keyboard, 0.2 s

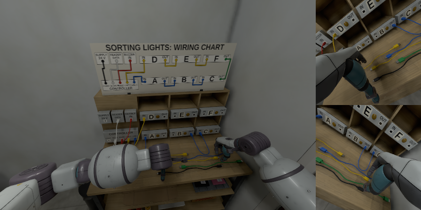R 374 602 467, 0 100 0, -12 0 99, 16, tips 21 32 153, 23 84 155, 9 54 93. L 16 603 408, -1 100 0, 11 0 -99, 84, tips 22 14 152, 21 -128 153, 9 -54 93. Base. Head 0 29. Camera 696, 0 48 88, 100 0 0

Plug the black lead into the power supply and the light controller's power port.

L> f5 x13 thumb -1 -9 1 index 0 8 1
